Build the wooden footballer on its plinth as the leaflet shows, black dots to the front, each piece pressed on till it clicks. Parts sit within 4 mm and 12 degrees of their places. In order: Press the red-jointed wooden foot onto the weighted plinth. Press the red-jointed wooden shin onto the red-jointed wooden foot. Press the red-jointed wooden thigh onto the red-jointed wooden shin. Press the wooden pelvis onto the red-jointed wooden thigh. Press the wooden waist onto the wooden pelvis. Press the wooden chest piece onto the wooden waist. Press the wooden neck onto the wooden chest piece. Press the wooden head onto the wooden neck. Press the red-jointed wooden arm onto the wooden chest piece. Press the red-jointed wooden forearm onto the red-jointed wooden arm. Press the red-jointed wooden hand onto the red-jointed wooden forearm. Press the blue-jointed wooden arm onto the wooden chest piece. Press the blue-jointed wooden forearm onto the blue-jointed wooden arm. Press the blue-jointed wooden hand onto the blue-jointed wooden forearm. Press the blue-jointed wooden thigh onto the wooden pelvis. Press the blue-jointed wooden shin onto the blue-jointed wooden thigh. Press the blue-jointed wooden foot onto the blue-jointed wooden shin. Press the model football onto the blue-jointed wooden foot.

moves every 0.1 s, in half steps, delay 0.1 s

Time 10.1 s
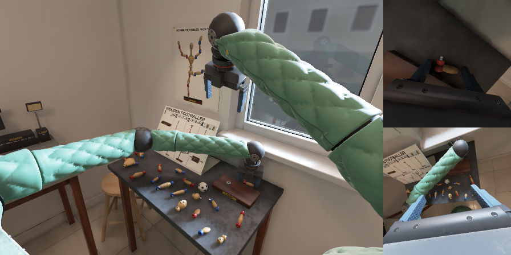C522 R526538401512592537574517435110e572546280 L575654441510598517593497463072e443595443

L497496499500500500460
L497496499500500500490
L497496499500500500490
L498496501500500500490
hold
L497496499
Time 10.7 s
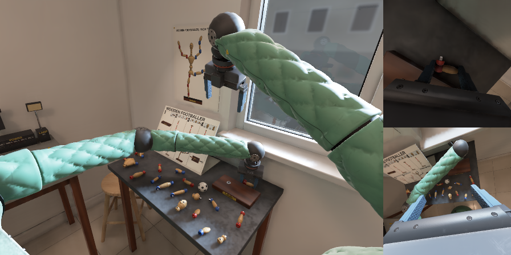C522 R527538401512592537574517435110e572546280 L576654441510598517593497463054e444595443

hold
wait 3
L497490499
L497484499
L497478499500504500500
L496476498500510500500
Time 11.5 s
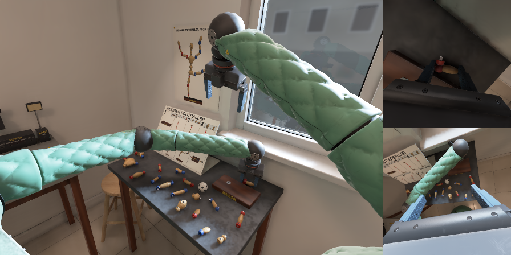C522 R527538401512592537574517434110e572546280 L576653441510598517593497463054e444595443

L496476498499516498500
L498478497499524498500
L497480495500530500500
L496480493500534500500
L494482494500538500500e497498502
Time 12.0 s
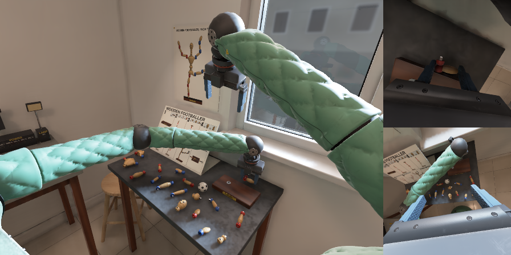C522 R527538401512592537574517435110e572546280 L576647440514598515582497444054e442593445

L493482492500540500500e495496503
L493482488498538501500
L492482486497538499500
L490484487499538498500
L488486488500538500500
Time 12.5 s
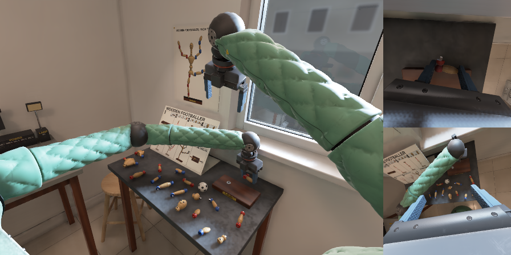C522 R527538401512592537574517435110e572546280 L574643436518598508557496418054e438591448

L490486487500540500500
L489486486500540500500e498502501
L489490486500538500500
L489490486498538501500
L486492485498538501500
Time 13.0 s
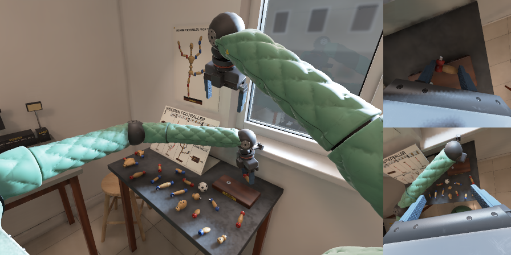C522 R527538401512592537574517435110e572546280 L572641432520598501523497403054e434590451

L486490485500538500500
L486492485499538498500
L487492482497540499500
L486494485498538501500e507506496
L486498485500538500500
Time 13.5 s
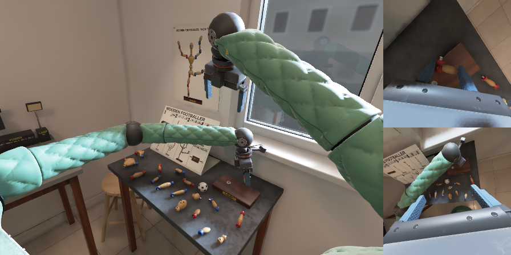C522 R526538401512592537574517435110e572546280 L569639427519598493486495401054e431592452

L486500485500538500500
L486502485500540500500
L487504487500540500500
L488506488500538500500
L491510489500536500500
